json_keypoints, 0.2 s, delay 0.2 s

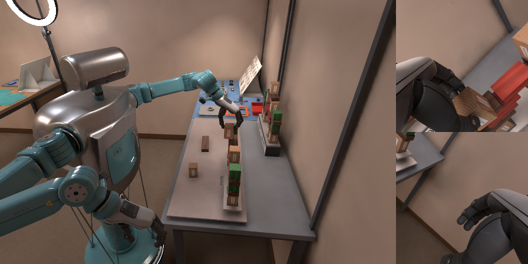R 454 -371 203, 1 0 -100, 98 20 1, 53, tips 15 13 124, 21 81 125, 4 81 125. L 579 188 244, -1 0 -100, -100 -8 1, 35, tips 15 -23 124, 21 -72 125, 4 -73 125. Base. Camera 698 -674 729, -25 82 -51, 96 28 -3
{"right": {"points": [453.1, -370.5, 322.8, 418.2, -378.0, 202.5, 489.5, -363.1, 203.0], "thumb": [14.5, 13.0, 124.1], "index": [21.1, 80.6, 124.9], "middle": [4.5, 81.0, 125.2]}, "left": {"points": [580.2, 188.7, 364.2, 552.0, 186.3, 244.3, 607.0, 190.5, 244.0], "thumb": [15.2, -22.7, 124.1], "index": [20.9, -72.5, 125.0], "middle": [3.9, -73.2, 124.8]}, "base": [0.0, 0.0, 0.000]}

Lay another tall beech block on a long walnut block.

{"right": {"points": [452.8, -370.6, 322.8, 417.9, -377.9, 202.6, 489.2, -363.0, 203.1], "thumb": [14.6, 13.5, 124.1], "index": [21.0, 79.9, 124.9], "middle": [4.5, 80.2, 125.2]}, "left": {"points": [603.2, 180.0, 367.4, 583.0, 176.9, 247.4, 623.2, 183.1, 247.4], "thumb": [16.2, -37.0, 121.0], "index": [21.2, -62.3, 123.1], "middle": [4.0, -68.3, 123.7]}, "base": [0.0, 0.1, 0.000]}
